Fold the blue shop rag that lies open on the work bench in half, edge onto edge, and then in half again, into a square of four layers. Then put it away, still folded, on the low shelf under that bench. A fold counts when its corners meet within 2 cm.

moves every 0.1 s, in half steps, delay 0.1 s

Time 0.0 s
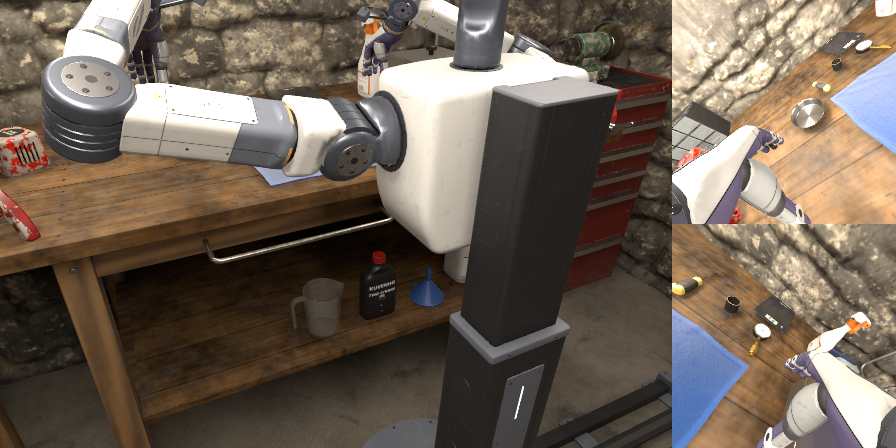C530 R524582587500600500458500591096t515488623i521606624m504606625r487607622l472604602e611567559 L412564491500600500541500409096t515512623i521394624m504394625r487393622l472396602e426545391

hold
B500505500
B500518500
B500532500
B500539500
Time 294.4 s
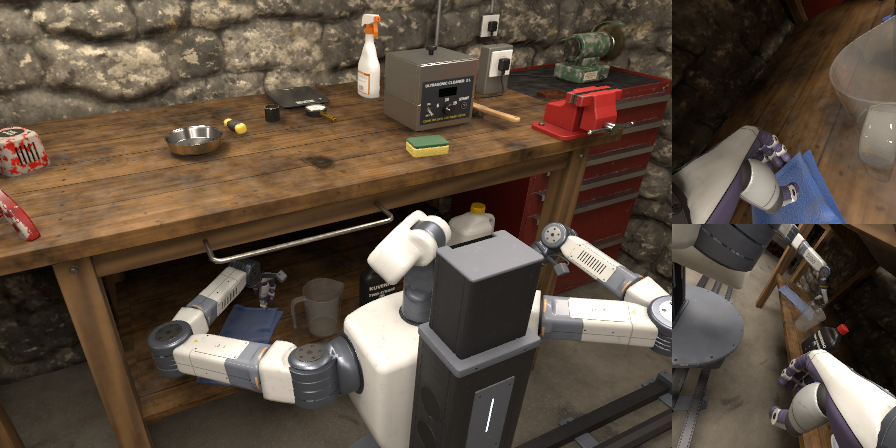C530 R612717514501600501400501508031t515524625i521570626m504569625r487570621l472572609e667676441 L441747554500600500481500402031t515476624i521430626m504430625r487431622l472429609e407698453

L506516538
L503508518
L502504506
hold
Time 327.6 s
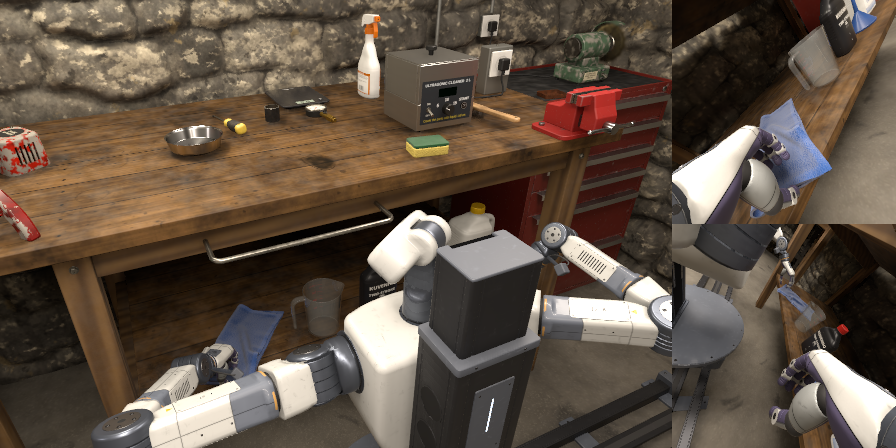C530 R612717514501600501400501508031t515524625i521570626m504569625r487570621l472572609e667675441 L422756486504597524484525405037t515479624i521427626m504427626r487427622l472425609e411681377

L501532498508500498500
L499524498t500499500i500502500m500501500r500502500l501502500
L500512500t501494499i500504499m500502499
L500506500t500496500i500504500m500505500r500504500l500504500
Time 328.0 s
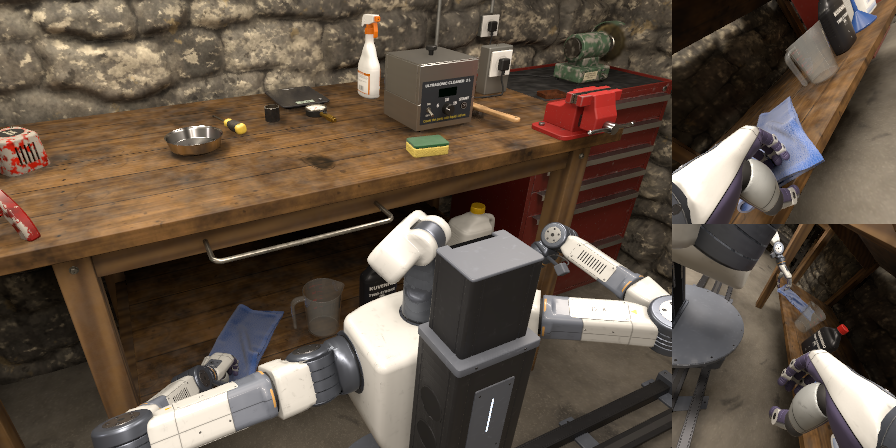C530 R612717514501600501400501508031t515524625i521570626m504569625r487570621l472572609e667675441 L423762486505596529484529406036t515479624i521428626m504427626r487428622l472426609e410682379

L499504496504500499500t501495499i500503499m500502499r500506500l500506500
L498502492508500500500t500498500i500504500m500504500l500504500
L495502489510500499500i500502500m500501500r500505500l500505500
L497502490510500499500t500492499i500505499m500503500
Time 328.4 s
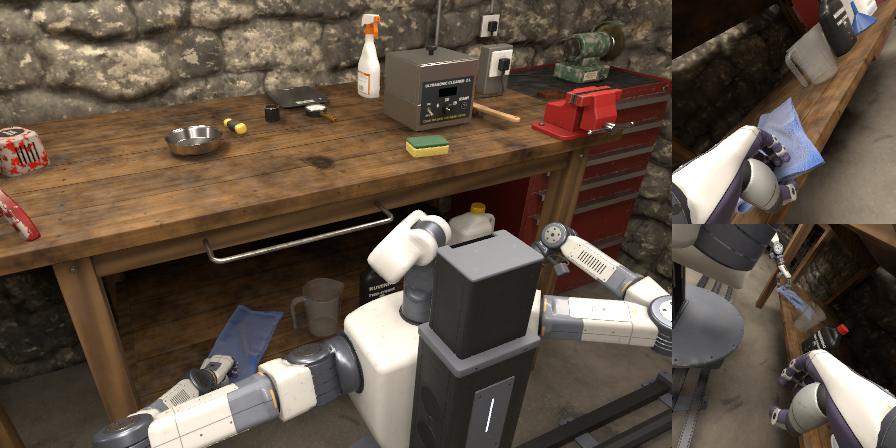C530 R612717514501600501400501508031t515524625i521570626m504569625r487570621l472572609e667675441 L422763485505594532484533407027t515474624i521432625m504431625r487433622l473431609e411684378

L498502492510500499500t501484496i500509498m500505499r500503500l500503500
L500502494508500498500t501482495i500510497m500506498l500502500e515524479
L499500498506500498500t501488496i500508498m500505498r500503500l500503500e508514490
L500500500t500494498i500504499m500503499r500503500l500503500
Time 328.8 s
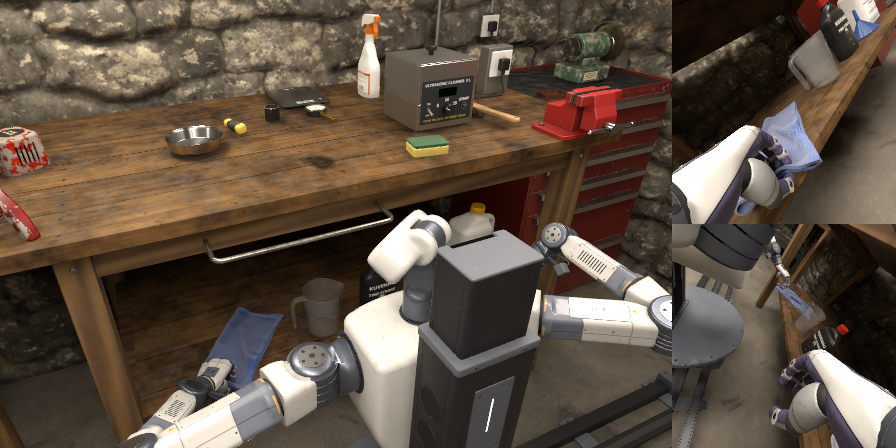C530 R612717514501600501400501508031t515524625i521570626m504569625r487570621l472572609e667675441 L422763484507592539485539409010t516463622i521440623m504436624r487437622l472435610e415689372

L501500502t499498500i500500501m500501501l500503500
Lt499501501i500499501r500502500
Lr500502500l500502500
L501500504t500493498i500504499m500503499r500502500l500502500
Lt501487496i500507498m501505499r500502500
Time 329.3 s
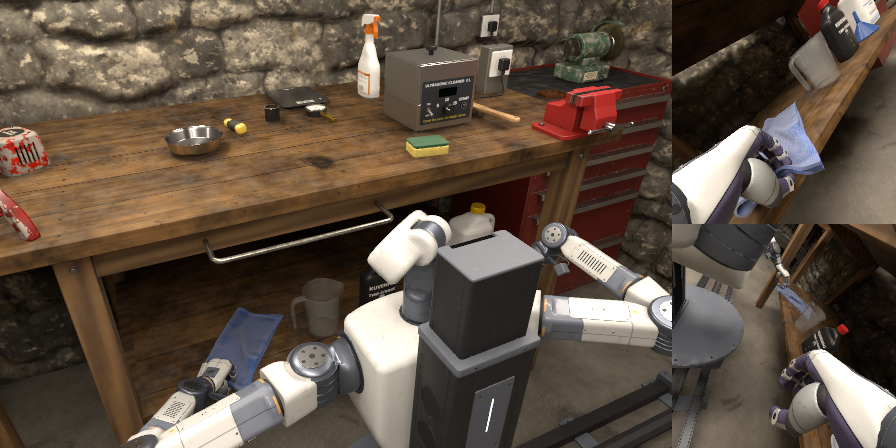C530 R612717514501600501400501509031t515524625i521570626m504569625r487570621l472572609e667675441 L422763484507592539484540410010t516464622i521440624m504437624r487440622l472438609e415690371

L501500504
Lt500486495r500502500l500501500
Lt500486495i499505499m500503499r500502500l500502500
L501498504
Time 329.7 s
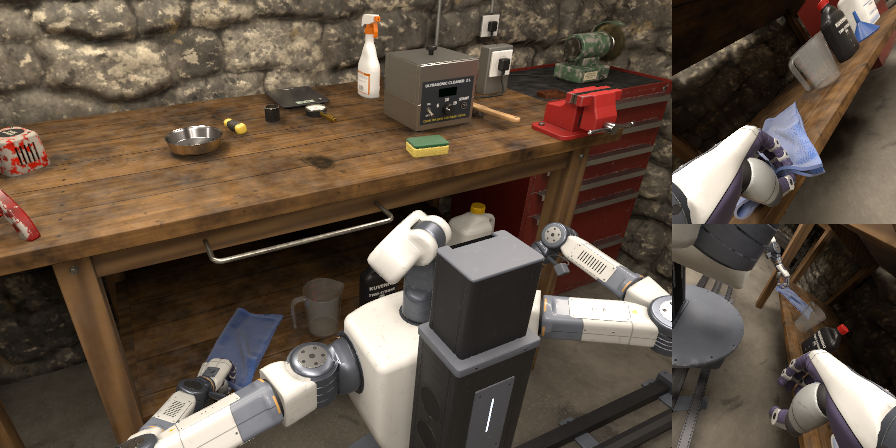C530 R612717514501600501400501508031t515524625i521570626m504569625r487570621l472572609e667675441 L422763484507592539484540410006t517463623i521444623m505440624r487442622l472440609e415690372

Li500506499
Lt500485494i500506498m500503499r500502500l500502500
L499500504500500500500
Lm500503500
Li500506498
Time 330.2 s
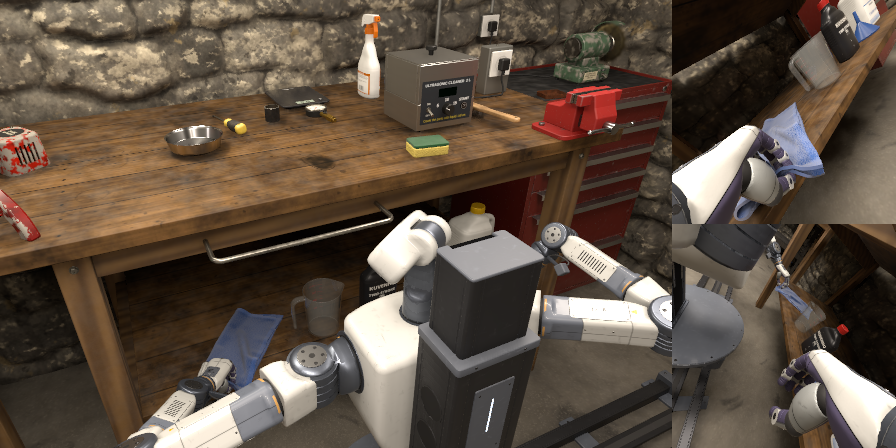C530 R612717514501600501400501508031t515524625i521570626m504569625r487570621l472572609e667675441 L422762484507592539485539409004t517463623i521445624m504443623r487445622l472443610e415689372

Lt500484495
Lt500484494m500503499r500501500l500501500
L499500502t500483494i499507498r500502500
L499498502m500504499l500502500
L498490501498500501500
L500480500496500501500t500483494i500508497r500502499
L501470502494500502500t501484494m500503499
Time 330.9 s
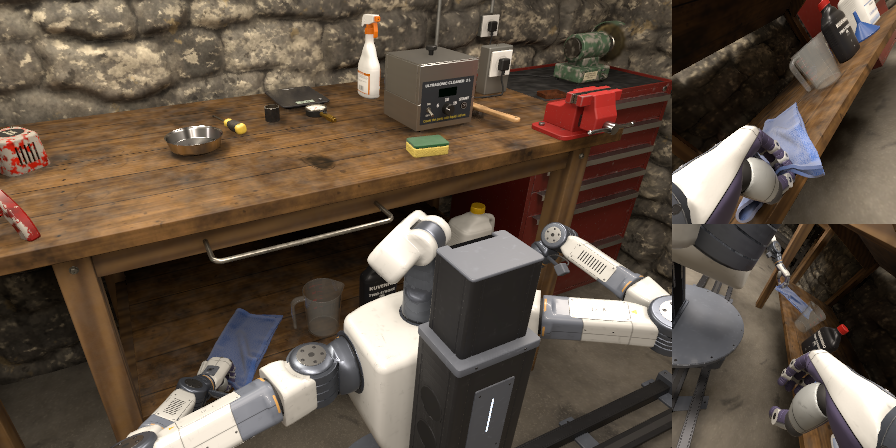C530 R612717514501600501400501509031t515524625i521570626m504569625r487570621l472572609e667675441 L422761484506592538485539409001t516461623i520444625m504445624r487446622l472445610e415688372

L502464508492500502500t500490497i500506498m500502500l500501500
L503460518488500501500t499495499i500504499m500501500e487456522
L505458526488500501500r500501500e487468522
L504454532488500501500i500505499l501501500e487484522
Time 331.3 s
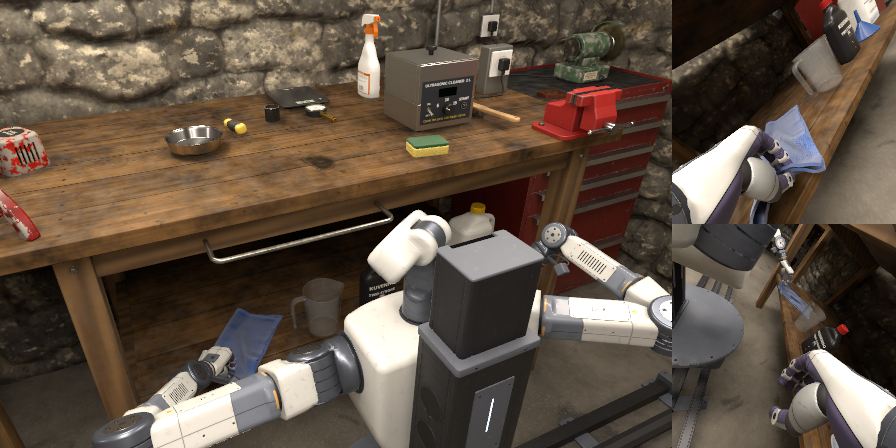C530 R612717514501600501400501509031t515524625i521570626m504569625r487570621l472572609e667675441 L423754486505595532484532407002t516461624i521444625m504444625r487448621l472446610e413680375

L505454534486500502500t500493498r500501500
L503468526490500503500m500502500
L501486512i499505498r500501500l500501500
hold
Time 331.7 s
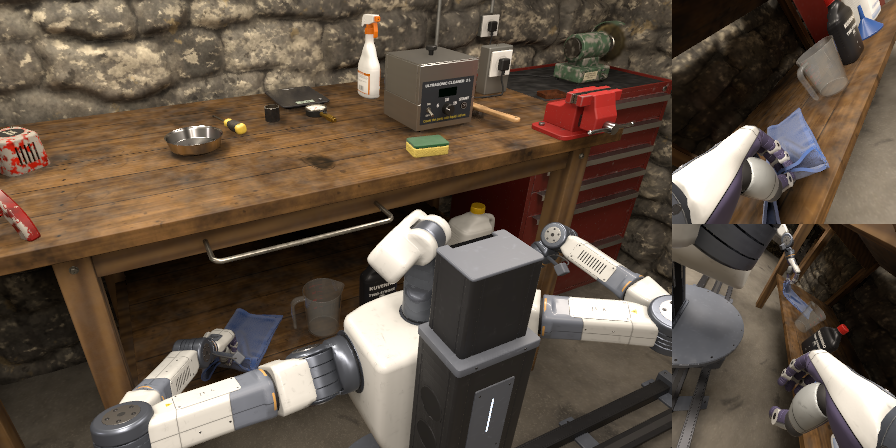C530 R612717514501600501400501508031t515524625i521570626m504569625r487570621l472572609e667675441 L423746491504597524483524404001t516461624i521444625m504445625r487449621l473447610e410679379

L500500500i499506498m500502499r500501500
hold
hold
hold
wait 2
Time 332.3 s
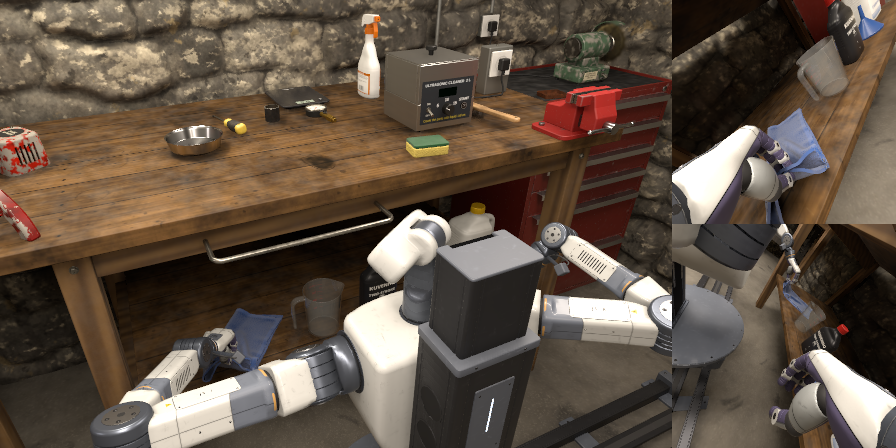C530 R612717514501600501400501508031t515524625i521570626m504569625r487570621l472572609e667675441 L423746491504597524484525405001t516461624i521444625m504445625r487450621l473448610e410679379

L503484510496500499500
L503468520494500500500
L507456533492500500500
L507452544490500503500
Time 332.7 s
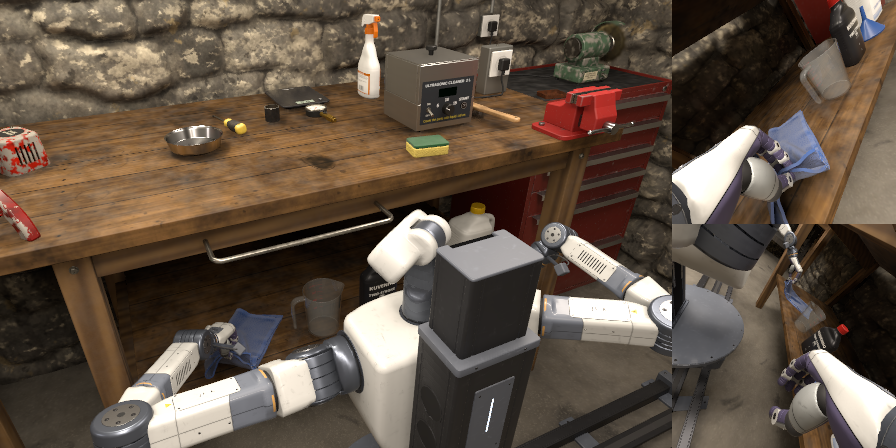C530 R612717514501600501400501509031t515524625i521570626m504569625r487570621l472572609e667675441 L424742494504598521484522404001t516461624i521444625m504445625r487450621l473448610e409680381

L510452551490500503500
L509456558490500501500
L511466563490500501500t500492497
L512474567490500503500
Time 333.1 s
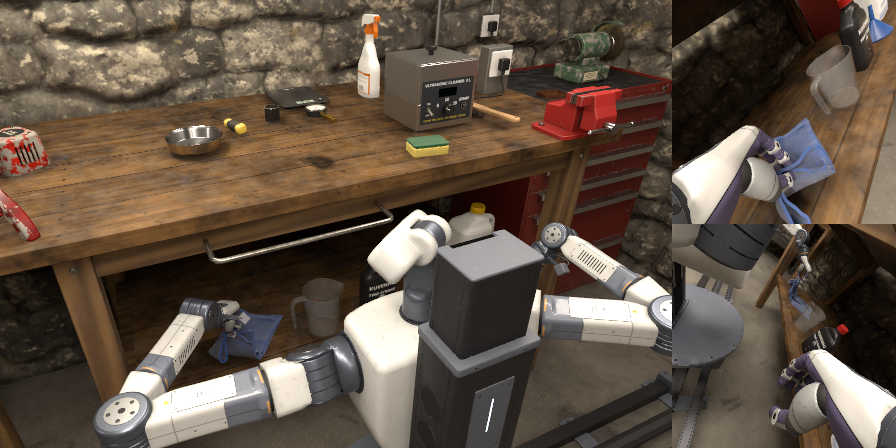C530 R612717514501600501400501508031t515524625i521570626m504569625r487570621l472572609e667675441 L425733505503599514484515402001t516461624i521445625m504445625r487450621l473448610e405688391

L512482569490500503500
L512488569490500503500
L511496563490500503500
L510500551492500502500
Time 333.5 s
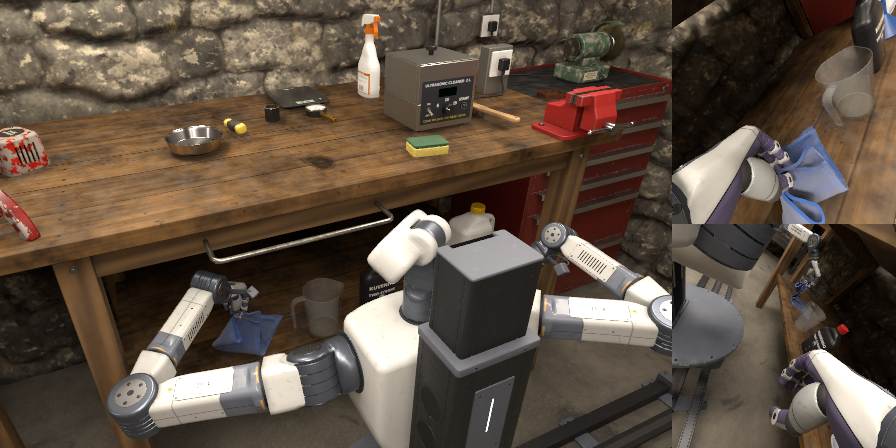C530 R612717514502600501400501508031t515524625i521570626m504569625r487570621l472572609e667675441 L428729519502600507483507402001t516461624i521445625m504446625r487450621l473448610e401697411

L506502540
L505500528498500501500
L502502516
L502500506
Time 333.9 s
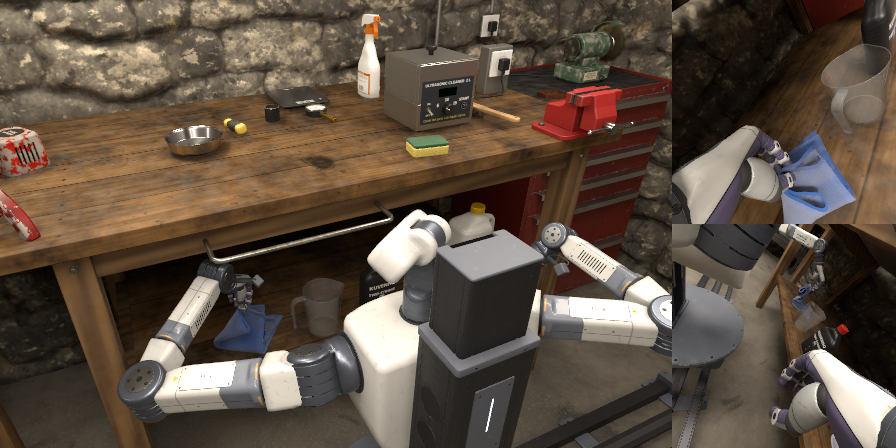C530 R612717514501600501400501508031t515524625i521570626m504569625r487570621l472572609e667675441 L429729526501600504483504401001t516462624i521445625m504446625r487450621l473448610e401700423

hold
hold
hold
hold
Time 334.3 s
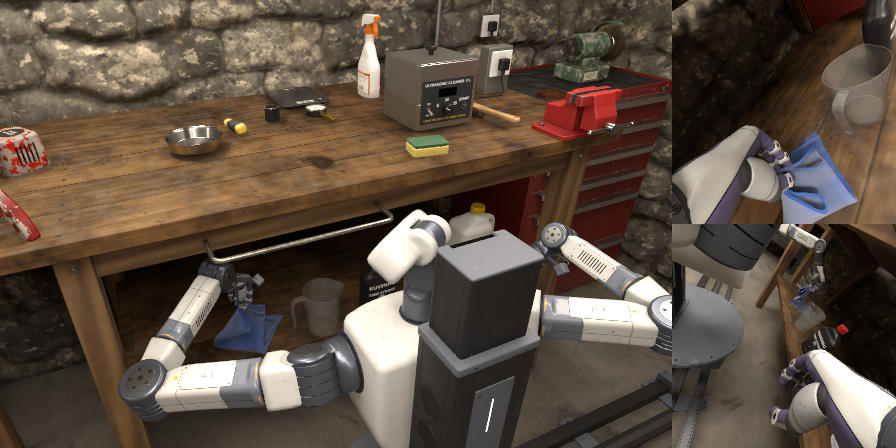C530 R612717514501600501400501508031t515524625i521570626m504569625r487570621l472572609e667675441 L429729526501600504483504401001t516462624i521445625m504446625r487450621l473448610e401700424

hold
hold
L500500500498500501500
hold
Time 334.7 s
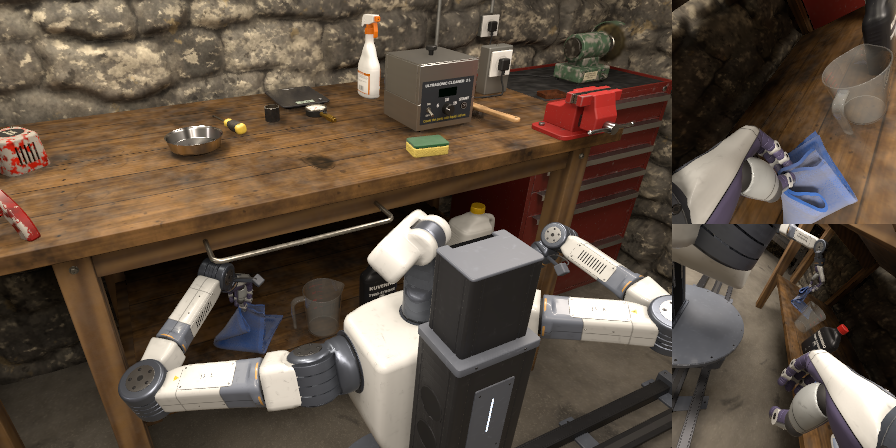C530 R612717514501600501400501509031t515524625i521570626m504569625r487570621l472572609e667675441 L429729526501600504483504401001t516462624i521445625m504446625r487450621l473448610e401700424

L500500500
hold
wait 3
L495500483504502499500
L490500463508506500500
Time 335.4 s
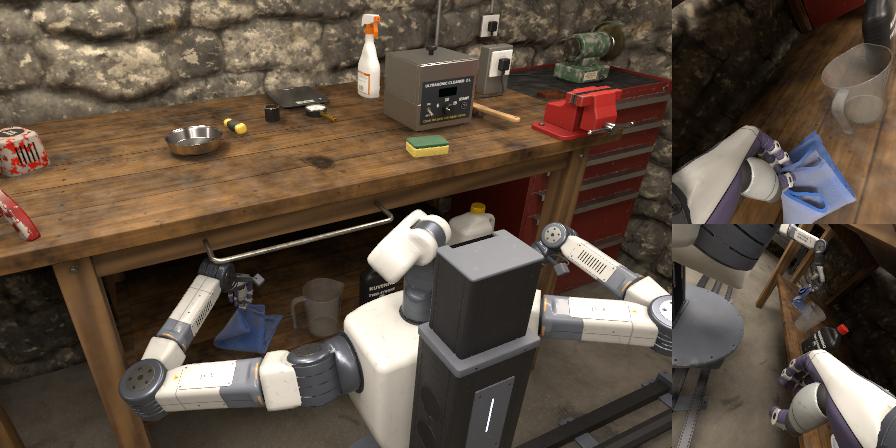C530 R612717514501600501400501509031t515524625i521570626m504569625r487570621l472572609e667675441 L429730526501600503483503401001t516462624i521445625m504446625r487450621l473448610e401700424

L483500444512508499500
L481502435512510497500
L478508431514512496500
L478514431515514496500
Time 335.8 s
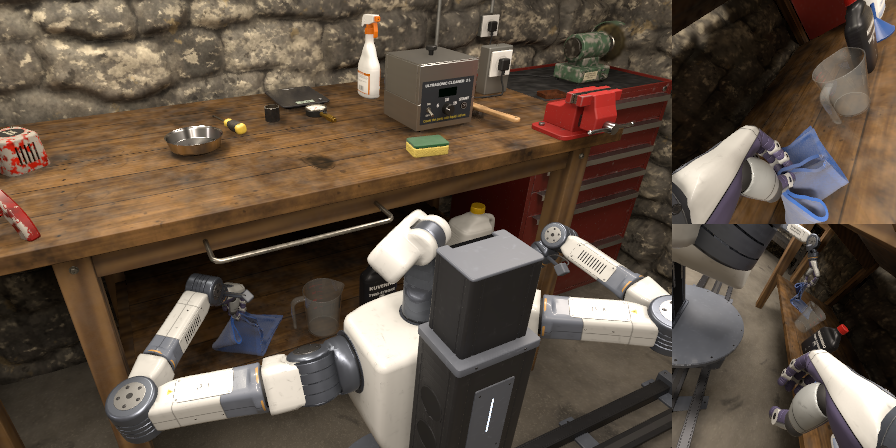C530 R612717514501600501400501508031t515524625i521570626m504569625r487570621l472572609e667675441 L426730515503599511477511403001t516461624i521445625m504446625r487450621l473448610e401697409

L478520431515514496500
L476524434513514494500
L479526446513512494500
L480526458511508495500
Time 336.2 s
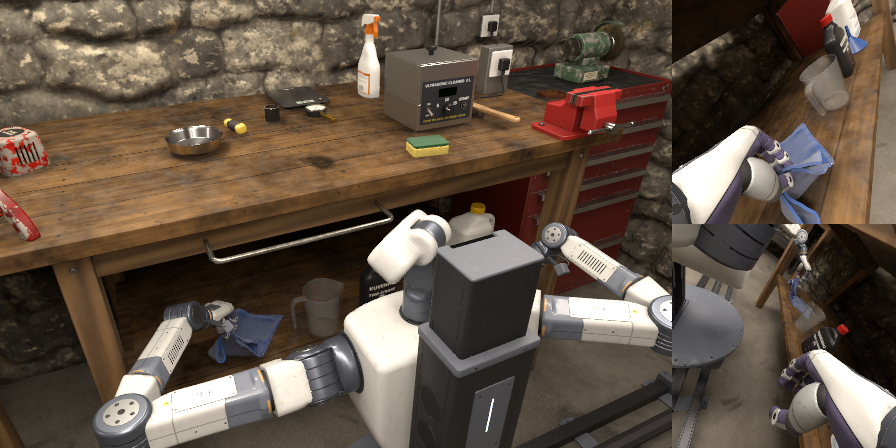C530 R612717514501600501400501509031t515524625i521570626m504569625r487570621l472572609e667675441 L421734501507597521468523408001t516461624i521445625m504446625r487450621l473448610e405687390

L485524467508506498500
L489516476506506498500
L495510489
L497502497
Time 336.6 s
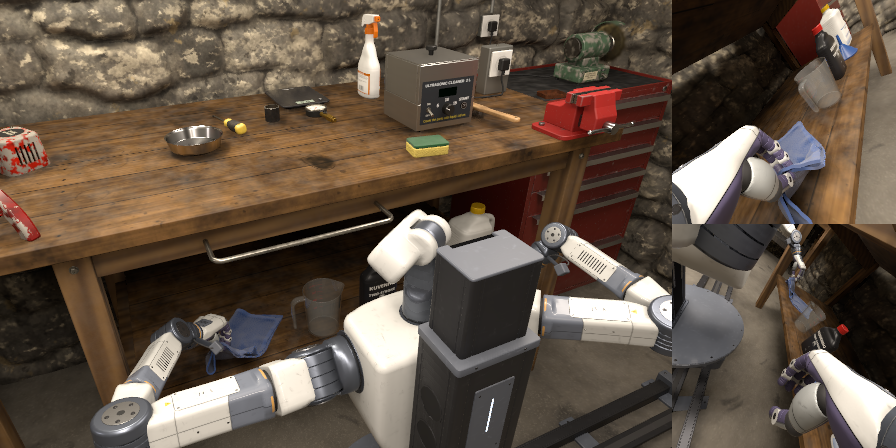C530 R612717514501600501400501509031t515524625i521570626m504569625r487570621l472572609e667675441 L419738495510596527465529411001t516461624i521444625m504446625r487450621l473448610e408681383

L500500500
hold
hold
L504520484500496500500
L509540471502490499500
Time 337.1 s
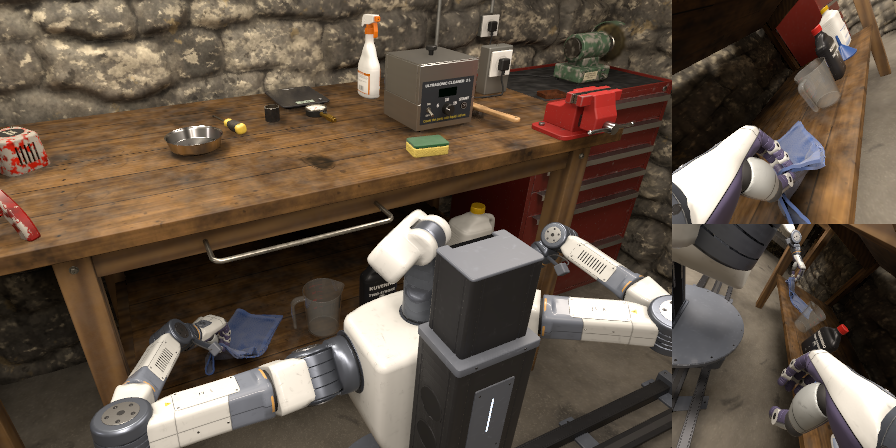C530 R612717514501600501400501509031t515524625i521570626m504569625r487570621l472572609e667675441 L419738495510596527465529411001t516461624i521444625m504446625r487450621l473448610e409681382

L511552462502486499500
L513552463500482500500
L514554467500480500500
L513552472500482500500
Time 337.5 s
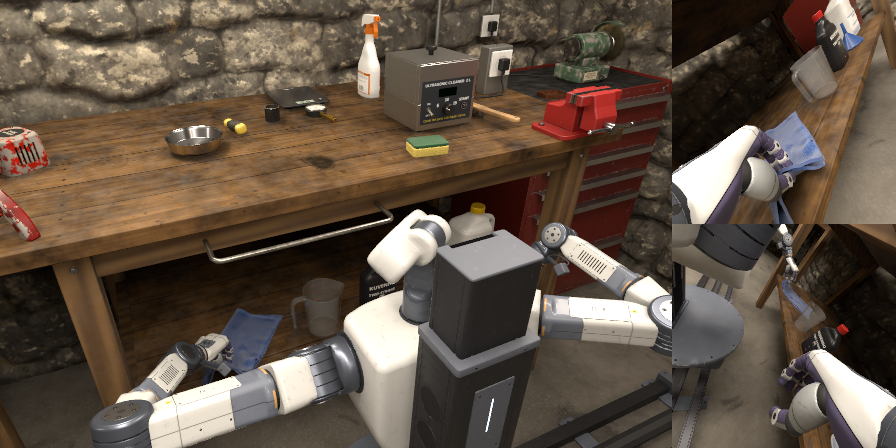C530 R612717514501600501400501508031t515524625i521570626m504569625r487570621l472572609e667675441 L421749487508596528475529408001t516461624i521444625m504445625r487450621l473448610e411676378

L508546477500486500500
L504540484498490501500
L504532491498494501500
L503524495
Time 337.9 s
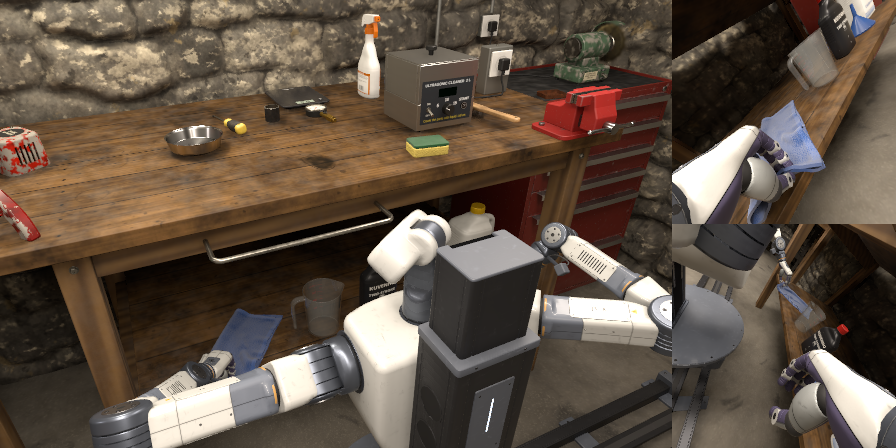C530 R612717514501600501400501509031t515524625i521570626m504569625r487570621l472572609e667675441 L422758483505596529484529406001t516461624i521445625m504445625r487450621l473448610e411675378

L501514496
hold
hold
hold
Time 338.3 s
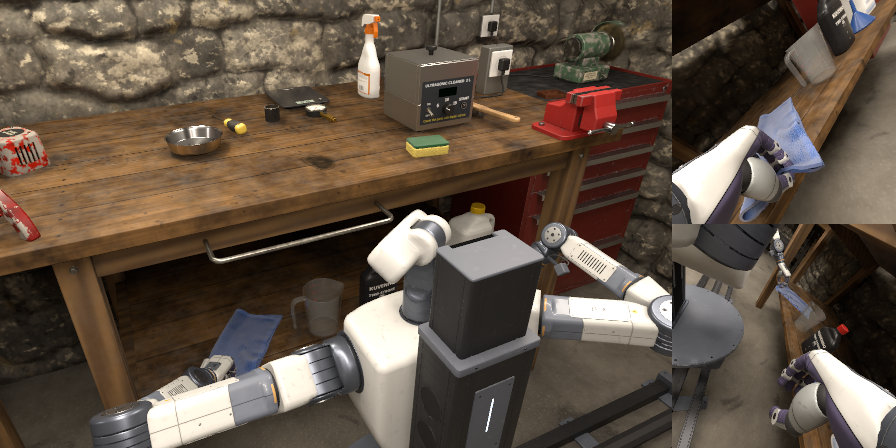C530 R612717514501600501400501509031t515524625i521570626m504569625r487570621l472572609e667675441 L423761483505596529484529406001t516461624i521445625m504445625r487450621l473448610e411676379

L497500495504500501500t500493498i500505498
L498498492508500500500t500497499i500502499m500499500r500497500l500497500
L501498496510500497500t499504500i500497500m500496500r501492500l499491500
Lt499505500i500496500m500495500r500490500l500491500
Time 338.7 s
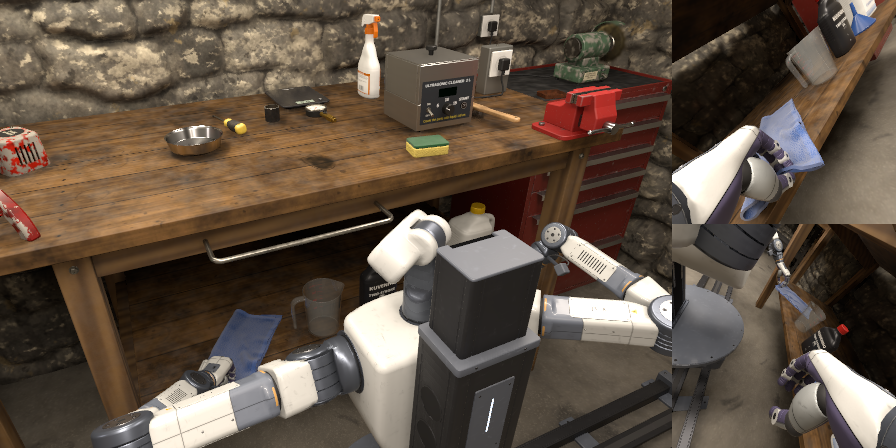C530 R612717514501600501400501508031t515524625i521570626m504569625r487570621l472572609e667675441 L423760482505595532484533407002t516461624i521444625m504444625r487448621l473446609e412679376

L501502498502500499500t499508501i500493500m500493501r500492500l501494499
L500500494502500499500r500494500l500494500
L498498494t500506500i500494500m500495500r500494500l500493500
L498498494498500501500i500497500
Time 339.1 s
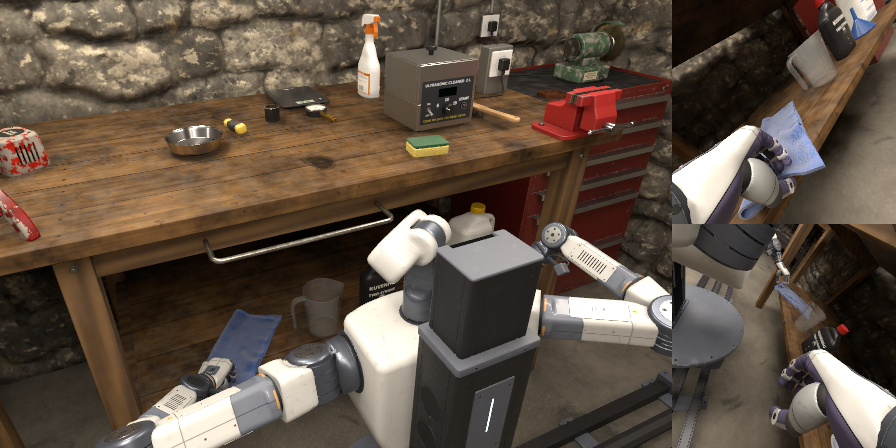C530 R612717514501600501400501509031t515524625i521570626m504569625r487570621l472572609e667675441 L423761481506594534485535408017t515469625i521437625m504437626r487438621l473436609e414682373

L498500494494500502500t500504500i500496500m500495500r500495500l500495500
L498496494494500500500t500503500l500497500
L499490496494500500500m500498500
L499482496492500502500l500499500
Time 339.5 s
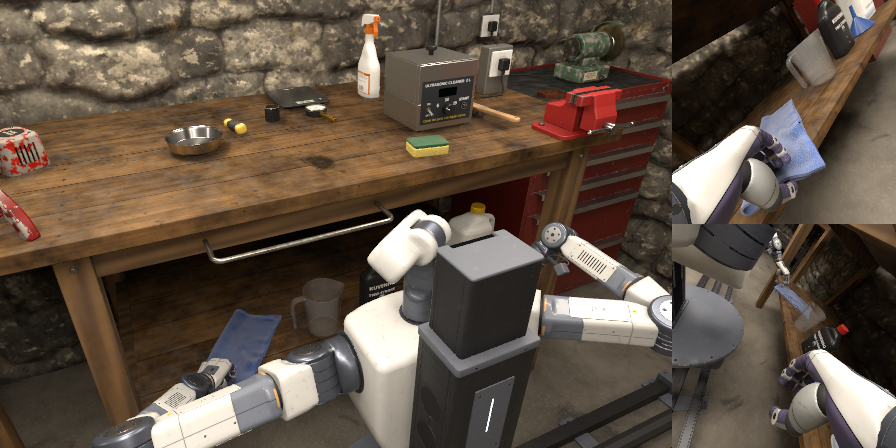C530 R612717514501600501400501509031t515524625i521570626m504569625r487570621l472572609e667675441 L422760480505595531484532406026t515473624i521433625m504432626r487432621l472430609e414680373

L502472501492500502500
L506460515492502502500e494454524
L510454528490502501500e491462527
L516456543490504501500
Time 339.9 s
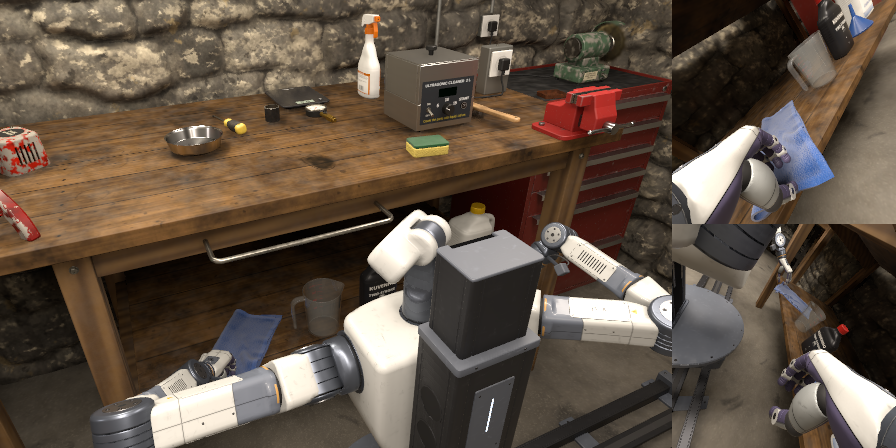C530 R612717514501600501400501508031t515524625i521570626m504569625r487570621l472572609e667675441 L423754481504597525483526405026t515474624i521432625m504432625r487432621l472430609e413671376

L526466566490506501500
L534476588488508501500
L536486602488508503500
L537490608490508503500
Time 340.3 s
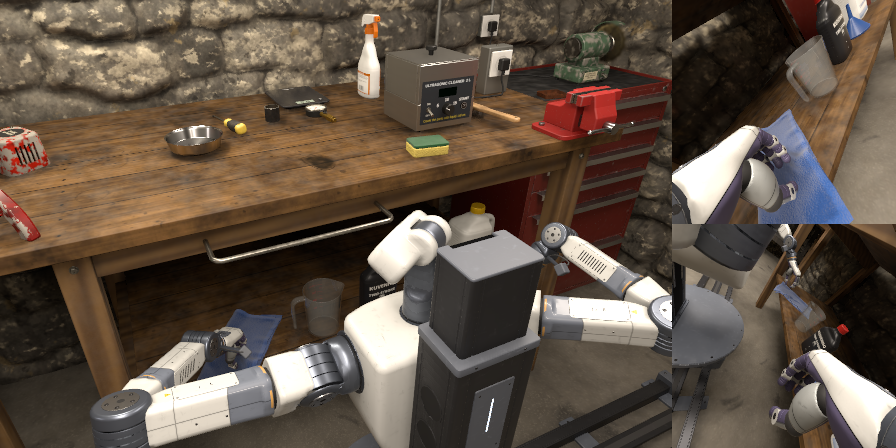C530 R612717514501600501400501508031t515524625i521570626m504569625r487570621l472572609e667675441 L429747496504599516479517404026t515474624i521432625m504432625r487432621l472430609e408678385

L539494608490510503500e486660626
L539496608490512503500
L540500610491514505500
L538506610491514505500
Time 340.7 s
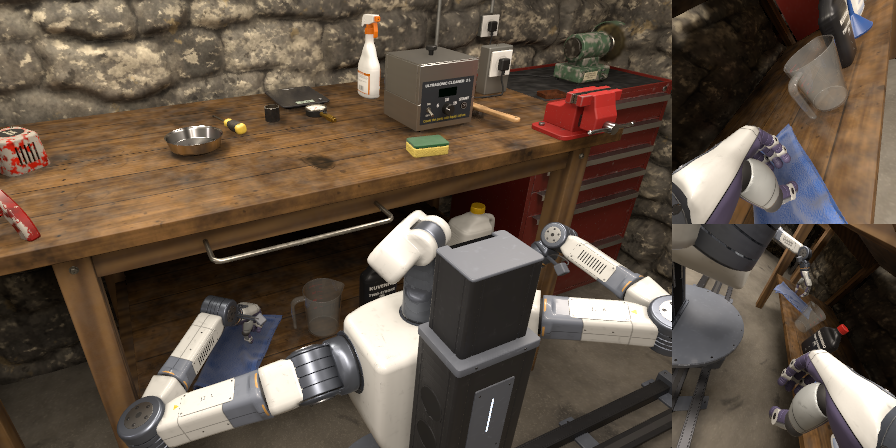C530 R612717514501600501400501508031t515524625i521570626m504569625r487570621l472572609e667675441 L436746518503600509471510405026t515474624i521432625m504432625r487432621l472430609e404711409

L533508609493516504500
L528512606497516503500
L523516593499514502500
L519518578498510501500
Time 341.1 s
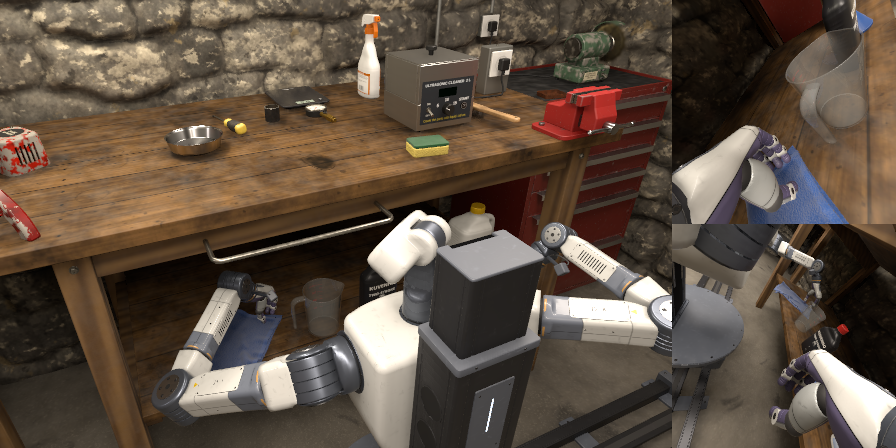C530 R612717514502600501400501508031t515524625i521570626m504569625r487570621l472572609e667675441 L443748540502600504461504408026t515474624i521432625m504432625r487432621l472430609e409721438

L511518557498506501500
L506516540
L503510520
hold
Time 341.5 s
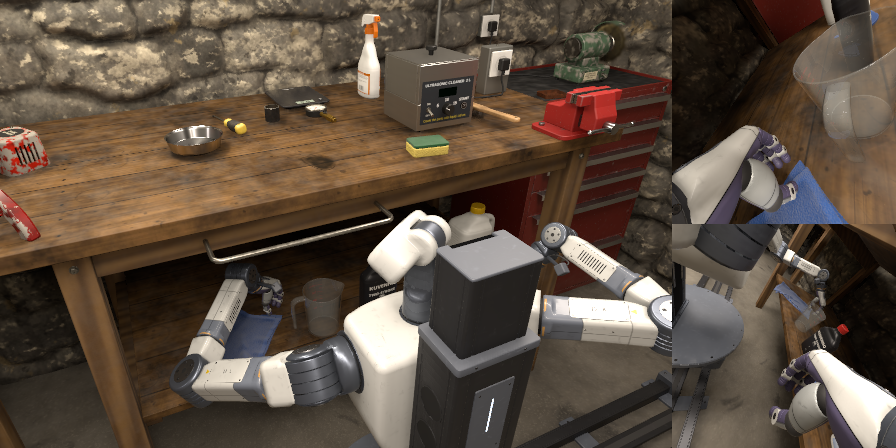C530 R612717514501600501400501508031t515524625i521570626m504569625r487570621l472572609e667675441 L445752551502600502457503410026t515474624i521432625m504432625r487432621l472430609e414723451

hold
hold
L497518495
L495534491501500502500
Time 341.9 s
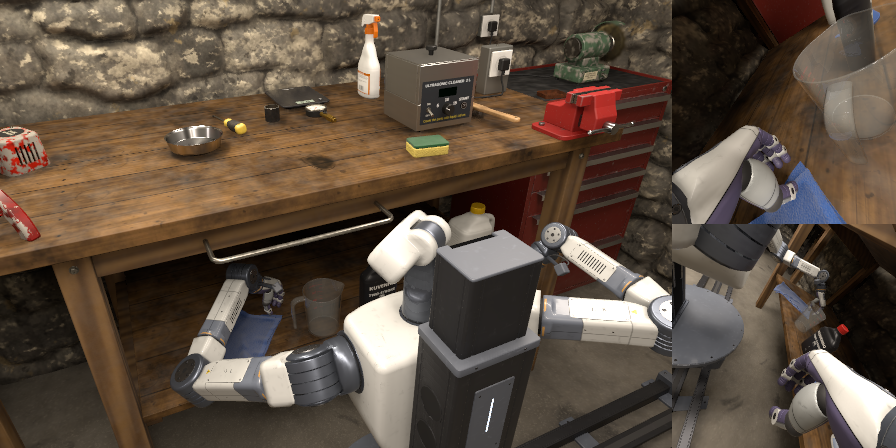C530 R612717514501600501400501508031t515524625i521570626m504569625r487570621l472572609e667675441 L445752551502600503457503410026t515474624i521432625m504432625r487432621l472430609e415724452

L497540495499500502500
L498532501497500503500
L501522502
L500514500498500501500r500502500l500502500
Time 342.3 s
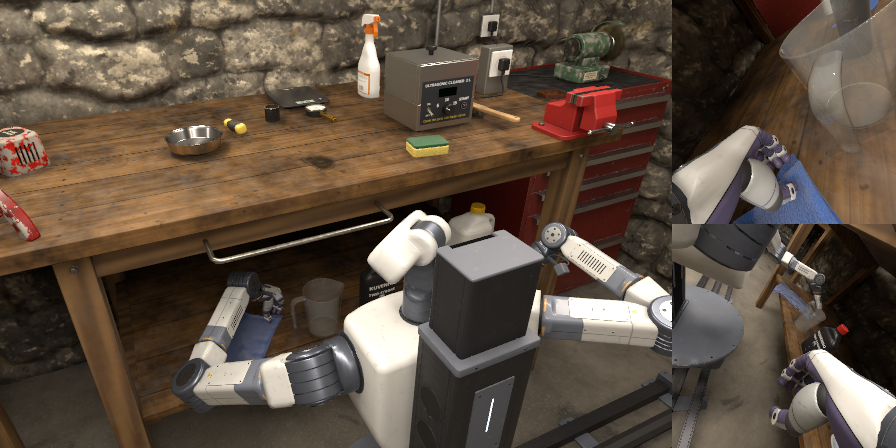C530 R612717514501600501400501509031t515524625i521570626m504569625r487570621l472572609e667675441 L444760550500600501457501410026t515474624i521432625m504432625r487432621l472430609e415726450

L499506498498500501500t501495499i500503499m500502499r500506500l500506500
L499504496t500496500i500505500m500505500r500504500l500504500
hold
L498500494t500497501i500503501m500504501r500503500l500503500
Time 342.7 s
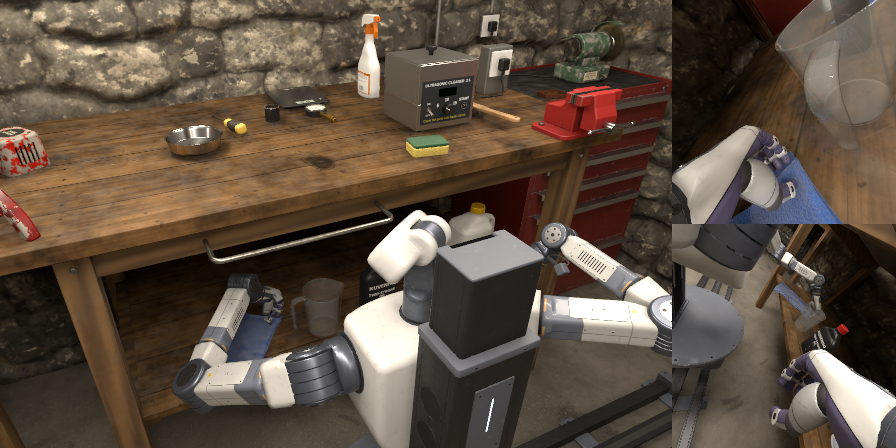C530 R612717514501600501400501509031t515524625i521570626m504569625r487570621l472572609e667675441 L444761550500600500457500410020t515471624i521436625m504435625r487437621l472434609e416726450

L497500495t500497500i500503500m500503500
L496500493502500499500t500496500i500505500m500505500r500504500l500505500
L496500493504500499500t500496500i500506500m500506500r500505500l500505500
L496500493505500497500t500496500i500506500m500505500l500506500
